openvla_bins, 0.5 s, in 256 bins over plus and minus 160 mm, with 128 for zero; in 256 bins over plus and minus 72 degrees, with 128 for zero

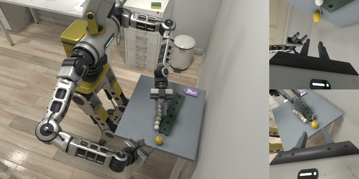R 56 260 955, 57 -7 82, 72 54 -45, 50. L 133 118 1028, -3 98 -20, 100 3 -3, 30. Base. Camera 1021, 0 -64 -77

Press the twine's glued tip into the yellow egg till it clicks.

128 128 128 128 128 128 115 127 117 125 128 128 128 69 128 128 128
